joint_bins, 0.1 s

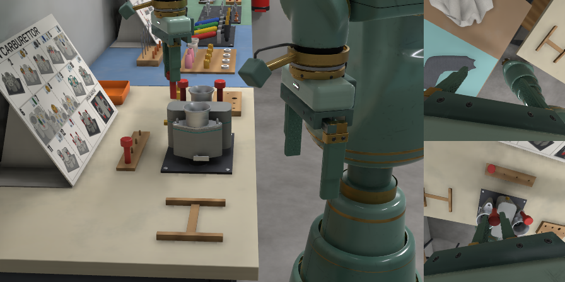R joints 117 22 -117 106 -97 80 -138, 427 -81 198, 0 0 -100, 18 -98 0, 24. L joints 12 101 -10 122 128 -97 60, 335 430 222, 0 0 -100, 0 -100 0, 110. Torso joints 381. Base. Camera 590 1008 529, -20 -89 -40, -98 22 -1

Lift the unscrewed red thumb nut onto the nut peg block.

127 127 127 123 127 129 136 40 128 128 128 128 128 128 128 255 128 128 128 128
